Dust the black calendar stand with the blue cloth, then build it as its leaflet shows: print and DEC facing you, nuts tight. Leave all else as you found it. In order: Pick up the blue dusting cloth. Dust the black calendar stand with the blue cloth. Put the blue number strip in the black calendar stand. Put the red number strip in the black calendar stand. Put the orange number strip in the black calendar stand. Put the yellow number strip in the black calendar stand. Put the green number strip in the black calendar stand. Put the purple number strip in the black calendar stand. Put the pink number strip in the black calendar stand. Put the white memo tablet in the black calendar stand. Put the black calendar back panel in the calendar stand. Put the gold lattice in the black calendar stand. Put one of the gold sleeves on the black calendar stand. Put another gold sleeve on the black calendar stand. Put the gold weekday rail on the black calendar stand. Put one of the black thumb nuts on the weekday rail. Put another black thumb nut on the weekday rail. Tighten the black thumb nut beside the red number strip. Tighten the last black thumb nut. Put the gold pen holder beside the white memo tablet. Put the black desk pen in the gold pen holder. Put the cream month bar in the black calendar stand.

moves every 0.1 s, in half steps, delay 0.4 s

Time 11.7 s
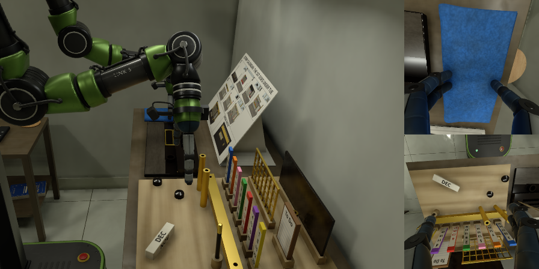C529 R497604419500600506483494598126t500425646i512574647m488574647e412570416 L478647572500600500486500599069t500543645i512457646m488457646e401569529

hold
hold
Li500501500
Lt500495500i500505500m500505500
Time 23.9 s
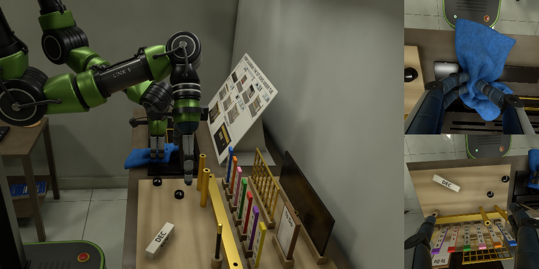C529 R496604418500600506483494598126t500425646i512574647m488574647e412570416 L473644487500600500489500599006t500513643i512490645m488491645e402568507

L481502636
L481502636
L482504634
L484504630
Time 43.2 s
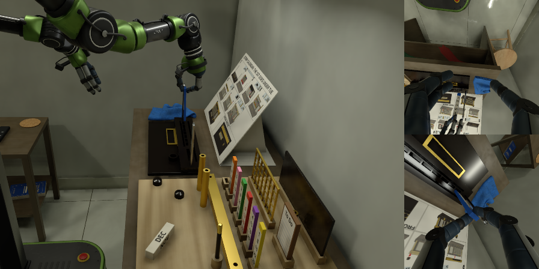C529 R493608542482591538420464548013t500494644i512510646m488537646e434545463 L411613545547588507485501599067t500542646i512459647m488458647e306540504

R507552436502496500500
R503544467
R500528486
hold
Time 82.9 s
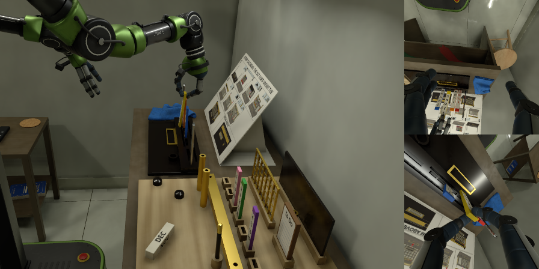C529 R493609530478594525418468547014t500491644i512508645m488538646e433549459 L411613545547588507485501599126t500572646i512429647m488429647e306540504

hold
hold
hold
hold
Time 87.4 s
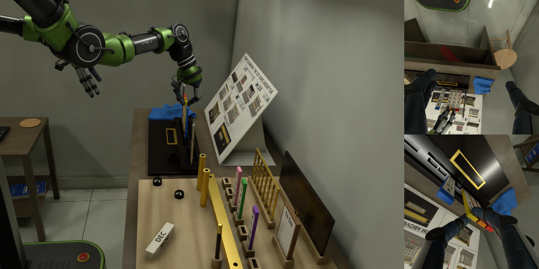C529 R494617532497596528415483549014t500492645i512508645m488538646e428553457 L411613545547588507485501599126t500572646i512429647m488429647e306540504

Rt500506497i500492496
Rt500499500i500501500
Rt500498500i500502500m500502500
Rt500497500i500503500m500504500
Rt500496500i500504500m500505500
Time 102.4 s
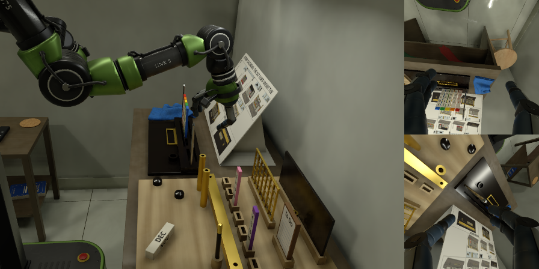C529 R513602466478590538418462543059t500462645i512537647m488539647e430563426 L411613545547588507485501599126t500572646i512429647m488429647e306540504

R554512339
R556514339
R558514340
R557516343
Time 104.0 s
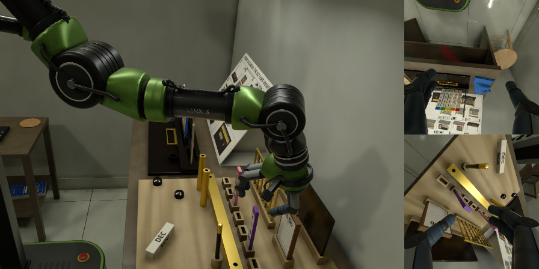C529 R538611393477590537418461542059t500462645i512537647m488538647e452550398 L411613544547588507485500599126t500572646i512429647m488429647e306540504

hold
hold
R498498502
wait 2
R496514503500498500500
R496530503500498502500
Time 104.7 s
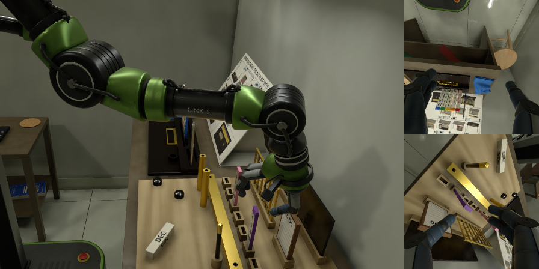C529 R538611394477590537418461542059t500462645i512537647m488538647e452550398 L411613544547588507485500599126t500572646i512429647m488429647e306540504

R496540503
R498538502
R498528502
hold
hold
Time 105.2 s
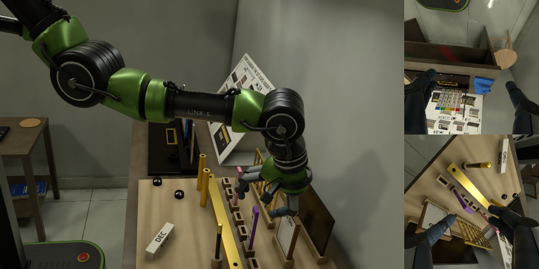C529 R538614394476590537418461541059t500462645i512537647m488538647e452550399 L411613544547588507485500599126t500572646i512429647m488429647e306540504

hold
hold
Rt500519501i500485501
hold
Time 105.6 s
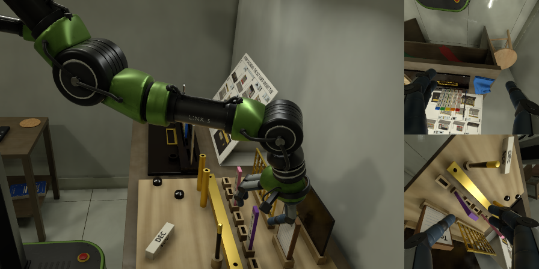C529 R538618394476589537418460541059t500462645i512537647m488538647e453549398 L411613544547588507485500599126t500572646i512429647m488429647e306540504

Rt500519501i500485501
Rt500520498i500484499
Ri500483498
Ri500483497
Ri500489497
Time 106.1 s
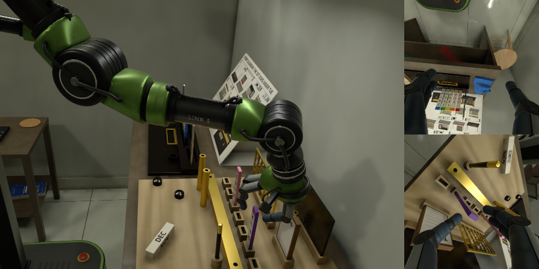C529 R538618394476590537418461541038t500477646i512526648m488538647e453549398 L411613544547588507485500599126t500572646i512429647m488429647e306540504

Rt500503499i500488496
Rt500505498i500485494
Rt500507497
Rt500509495
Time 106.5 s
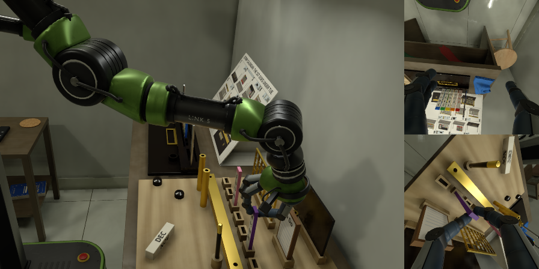C529 R538618394476590537418461541015t500492645i512511647m488538647e453549398 L411613544547588507485500599126t500572646i512429647m488429647e306540504

Rt500511494
Rt500513493
hold
R498494500
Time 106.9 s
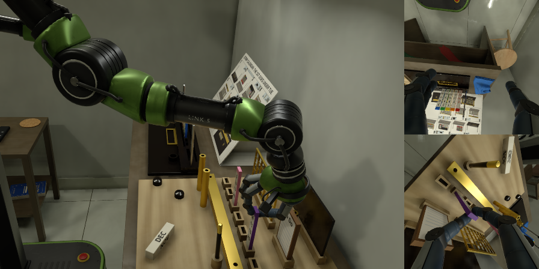C529 R538618394476590537418461541014t500492645i512509646m488538647e453549398 L411613544547588507485500599126t500572646i512429647m488429647e306540504

R498470500
R495446507
R483436539
R467442581
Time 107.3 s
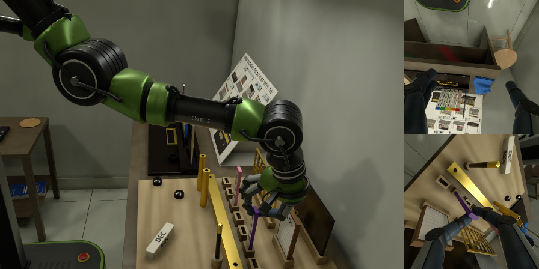C529 R538618394476590537418461541013t500493644i512509647m488538647e453549398 L411613544547588507485500599126t500572646i512429647m488429647e306540504

R453454622
R442466648498500500500
R438472660
R438476664
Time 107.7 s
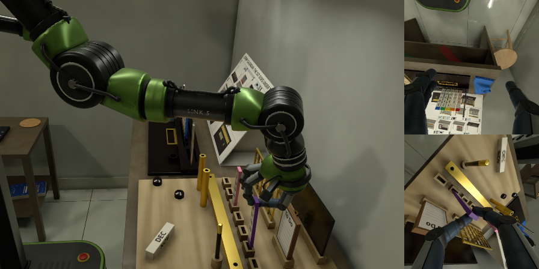C529 R537611397476590537418461541013t500494644i512509647m488538647e452550399 L411613544547588507485500599126t500572646i512429647m488429647e306540504

R441480666
R443484668500500500500
R447488669
R451490670
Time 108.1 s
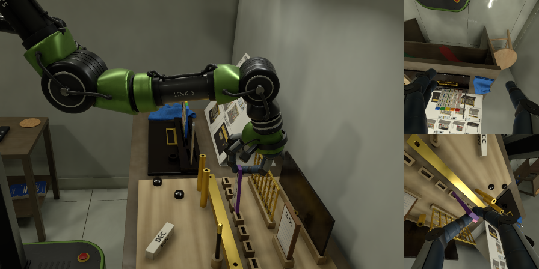C529 R529606419476590536418462542013t500494643i512510647m488538647e443558408 L411613544547588507485500599126t500572646i512429647m488429647e306540504

R451494670
R449496671
R443502670
R439504666
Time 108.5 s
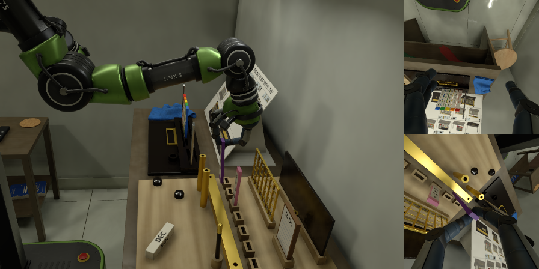C529 R520604445477591535418462542013t500494643i512510647m488538647e436562418 L411613544547588507485500599126t500572646i512429647m488429647e306540504

R434508665
R432510663502502500500
R432512661
R434516651504502499500
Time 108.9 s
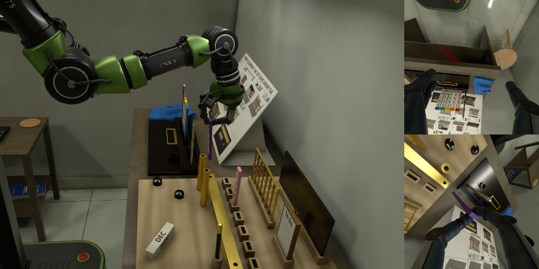C529 R513604472476591535418462542013t500494643i512510647m488538647e433562427 L411613545547588507485500599126t500572646i512429647m488429647e306540504

R446526621
R463534582
R478530544
R488518518
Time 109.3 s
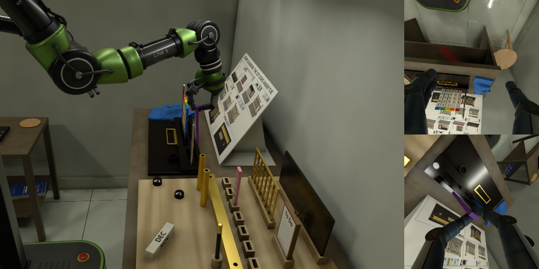C529 R503605498477590536418462543013t500494643i512510647m488538647e431561436 L411613545547588507485500599126t500572646i512429647m488429647e306540504

hold
hold
hold
hold
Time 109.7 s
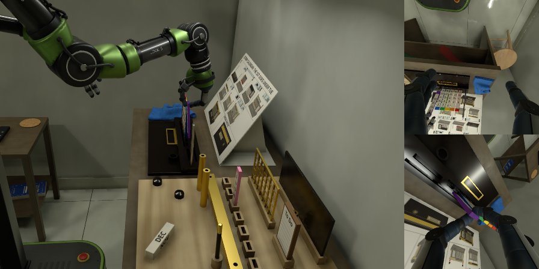C529 R497610512477590537418462543012t500494643i512510647m488538647e429559443 L411613545547588507485501599126t500572646i512429647m488429647e306540504

hold
hold
R499498496
hold
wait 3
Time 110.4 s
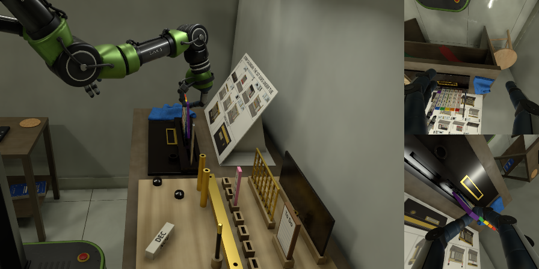C529 R497611512477590537418461543012t500494643i512510647m488538647e429559443 L411613545547588507485501599126t500572646i512429647m488429647e306540504

R498500498500500502500
R500502500499500506500
R500506500497500510500
R502506500496502513500
R502508500
R502508500
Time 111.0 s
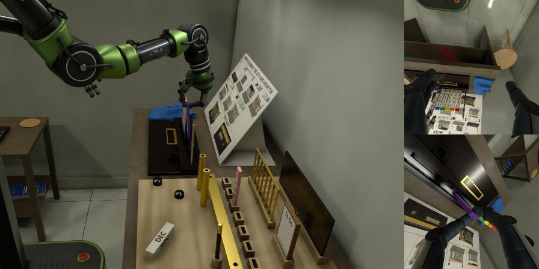C529 R497611512477590537418461543012t500494643i512510647m488538647e429559443 L411613545547588507485501599126t500572646i512429647m488429647e306540504

R500506500500500502500
R500506498
R498504498
R498504498
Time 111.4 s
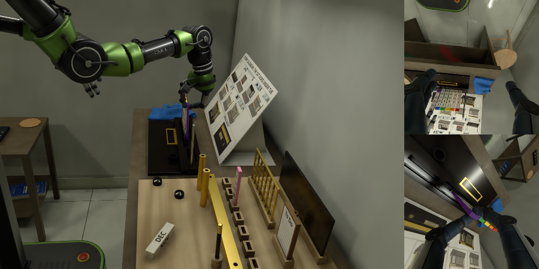C529 R497612512472589536421457544012t500494643i512510647m488538647e432557445 L411613545547588507485501599126t500572646i512429647m488429647e306540504

R498504498
R498506498
R498508498
R498510498
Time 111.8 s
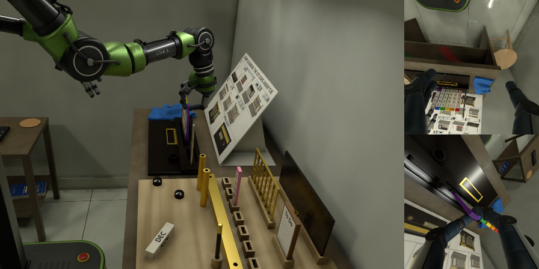C529 R497613512471589536421457544012t500494643i512510647m488538647e433556445 L411613545547588507485501599126t500572646i512429647m488429647e306540504

R498512498
R498512498
R500512498
R500514498
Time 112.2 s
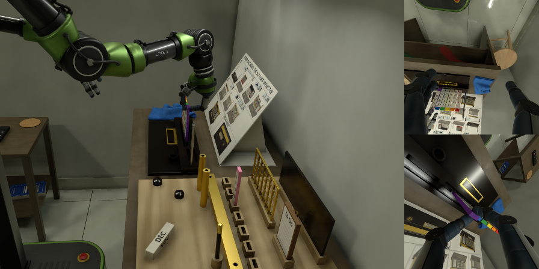C529 R497614512471589536421457544012t500494643i512510647m488538647e433556445 L411613545547588507485501599126t500572646i512429647m488429647e306540504

R500514498
R498512498
R498508498500500500500
hold
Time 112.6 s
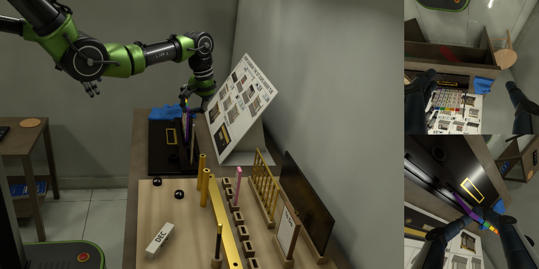C529 R497616512471589536421457544012t500494643i512510647m488538647e433556445 L411613545547588507485501599126t500572646i512429647m488429647e306540504

R498498498
hold
hold
hold
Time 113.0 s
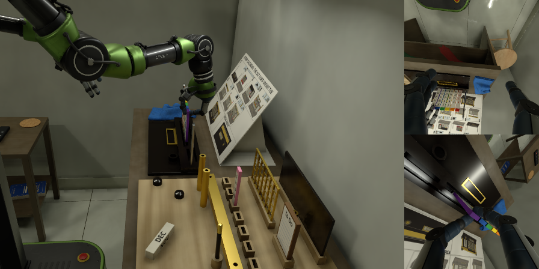C529 R497618512471589536421457544012t500495643i512511647m488538647e433556445 L411613545547588507485501599126t500572646i512429647m488429647e306540504

hold
hold
R497498496t500499501i500488495
Ri500495498
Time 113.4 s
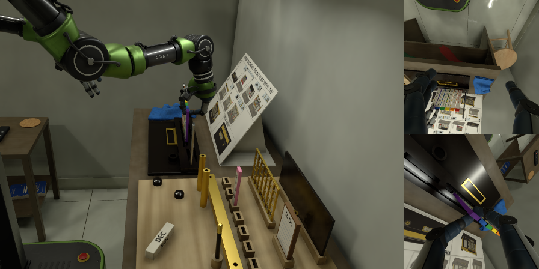C529 R497618512471589536421456544012t500495643i512511647m488538647e433556445 L411613545547588507485501599126t500572646i512429647m488429647e306540504

Rt500500499i500501500m500501500
Rt500500499i500503500m500502500
Rt500498499i500503500m500504500
R498494498t500496500i500504500m500505500
R499470496t500478502i500518499m500511500
R504446485t500468502i500526499m500518500
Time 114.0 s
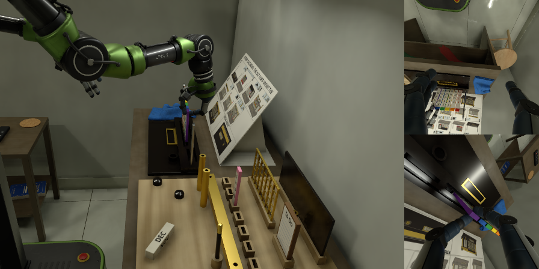C529 R497618512471589536421456544014t500494644i512511647m488538647e433556445 L411613545547588507485501599126t500572646i512429647m488429647e306540504

R525438448498500498500t500474502i500521499m500513500
R545444407m500506500
R562454370495500497500m500498499
R572462351t500498500i500501500m500495499
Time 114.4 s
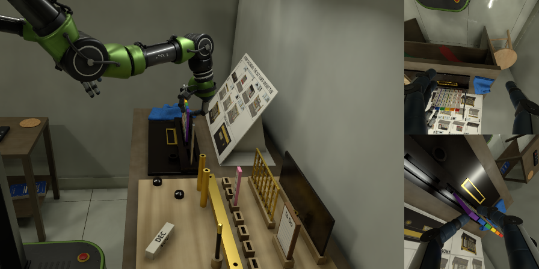C529 R497615512471589536421457544044t500476645i512526647m488549647e433557445 L411613545547588507485501599126t500572646i512429647m488429647e306540504

R575468342495500497500m500493500
R574472340495500495500m500493500
R572478338493500493500m500493500
R568488337491498493500m500493500
